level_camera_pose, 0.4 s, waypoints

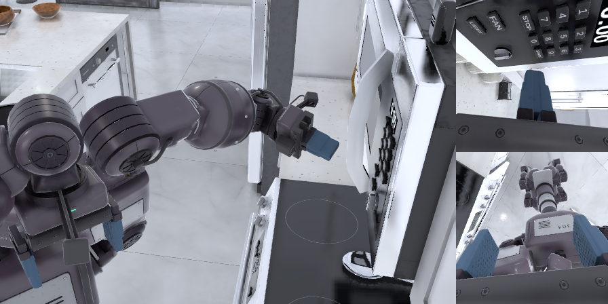R -192 450 445, 0 100 0, -82 0 -58, 94. L 194 526 794, 82 18 -54, -9 -90 -43, 0. Camera 2100, 0 56 83, 100 0 0
R452613361500600500418500442094 L549632448582518446491410457000

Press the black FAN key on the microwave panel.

R452612361 L553639452595515472511402485001
